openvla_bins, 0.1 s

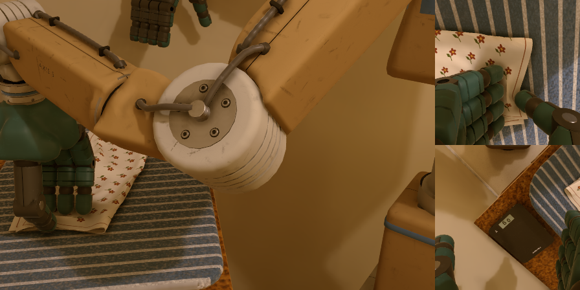R -90 -275 1066, 2 89 46, -62 37 -69, 156, tips 0 -96 181, 43 93 184, 14 93 184, -14 93 184, -43 93 184. L -250 93 705, 1 88 47, -3 47 -88, 15, tips 0 24 180, 43 -16 183, 14 -16 183, -14 -16 183, -43 -16 183. Camera 515, -1 -89 -46

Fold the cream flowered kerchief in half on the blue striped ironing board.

128 128 128 128 128 128 255 128 128 128 128 128 128 128 128 128 128 128 128 128 128 128 128 128 129 128 128 128 12 128 127 128 128 130 128 128 130 128 128 130 128 128 130 128
